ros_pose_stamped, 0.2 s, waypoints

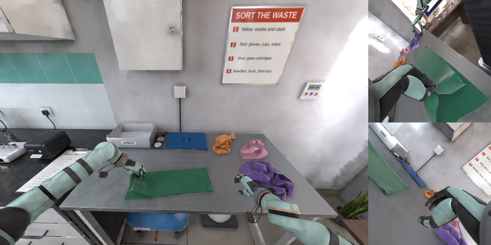R 450 -234 77, 42 8 -90, 88 18 43, 26, tips 13 20 105, 18 59 105, 3 59 105. L 493 241 61, 0 -2 -100, -16 99 -2, 0, tips 8 -40 101, 16 -45 104, 3 -49 105. Base. Head 2 27. Camera 108 3 600, 87 2 -50, 3 -100 0
right_pose: {position: {x: 0.4504, y: -0.2340, z: 0.0774}, orientation: {x: 0.618, y: 0.755, z: 0.171, w: 0.140}}
right_gripper: {position: 0.0262}
right_thumb: {thumb_x: 0.0132, thumb_y: 0.0200, thumb_z: 0.1046}
right_index: {index_x: 0.0178, index_y: 0.0588, index_z: 0.1051}
right_middle: {middle_x: 0.0033, middle_y: 0.0588, middle_z: 0.1052}
left_pose: {position: {x: 0.4933, y: 0.2410, z: 0.0613}, orientation: {x: -0.079, y: 0.997, z: -0.008, w: 0.001}}
left_gripper: {position: 0.0000}
left_thumb: {thumb_x: 0.0083, thumb_y: -0.0398, thumb_z: 0.1006}
left_index: {index_x: 0.0162, index_y: -0.0448, index_z: 0.1040}
left_middle: {middle_x: 0.0031, middle_y: -0.0486, middle_z: 0.1052}
base: {forward: 0.0000, left: 0.0000, turn_left: 0.000}
head: {pan: 0.026, tilt: 0.473}

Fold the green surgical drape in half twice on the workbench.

right_pose: {position: {x: 0.4504, y: -0.2341, z: 0.0773}, orientation: {x: 0.618, y: 0.755, z: 0.171, w: 0.140}}
right_gripper: {position: 0.0264}
right_thumb: {thumb_x: 0.0133, thumb_y: 0.0192, thumb_z: 0.1044}
right_index: {index_x: 0.0181, index_y: 0.0590, index_z: 0.1052}
left_pose: {position: {x: 0.4942, y: 0.2461, z: 0.0592}, orientation: {x: -0.078, y: 0.996, z: 0.045, w: -0.001}}
left_thumb: {thumb_x: 0.0164, thumb_y: -0.0577, thumb_z: 0.0909}
left_index: {index_x: 0.0168, index_y: -0.0299, index_z: 0.0960}
left_middle: {middle_x: 0.0040, middle_y: -0.0381, middle_z: 0.1002}
